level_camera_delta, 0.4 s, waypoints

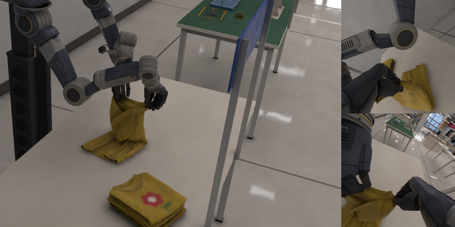R 5 861 1540, -19 98 4, 56 7 83, 0, tips 17 44 125, 18 51 125, 4 51 127, -12 47 121, -28 49 109. L -119 867 1593, 11 98 -16, 21 13 97, 0, tips 14 -41 126, 20 -52 126, 6 -50 127, -13 -47 122, -28 -49 109. Base. Camera 1051, 5 50 86, 99 -11 0

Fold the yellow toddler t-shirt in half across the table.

R506499507500500499500t501526488i501485494m501489494r500500500l500500500 L500501503500500500500t504469487i499519492m499511494r500501500l500499500 B500500500
